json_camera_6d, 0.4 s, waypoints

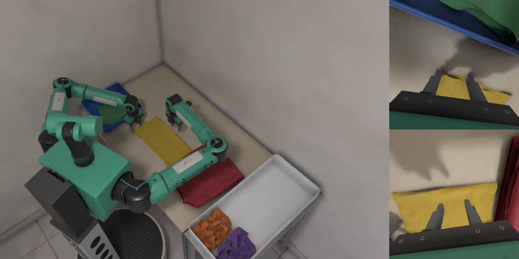R -105 -15 1824, 0 61 79, 70 56 -43, 45. L -355 -18 1947, 0 62 79, 65 -60 47, 54. Base. Camera 1543, 0 -61 -79
{"right": {"position": [-0.105, -0.015, 1.824], "rotation": [0.710, -0.558, 0.430, 0.704, 0.561, -0.435], "gripper": 0.045}, "left": {"position": [-0.355, -0.018, 1.947], "rotation": [-0.764, -0.510, 0.396, 0.646, -0.600, 0.473], "gripper": 0.054}, "base": [0.000, 0.000, 0.000]}

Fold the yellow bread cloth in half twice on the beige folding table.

{"right": {"position": [-0.104, -0.014, 1.824], "rotation": [0.710, -0.558, 0.430, 0.705, 0.561, -0.434], "gripper": 0.045}, "left": {"position": [-0.354, -0.015, 1.949], "rotation": [-0.764, -0.510, 0.396, 0.646, -0.600, 0.473], "gripper": 0.054}, "base": [0.000, 0.000, 0.000]}
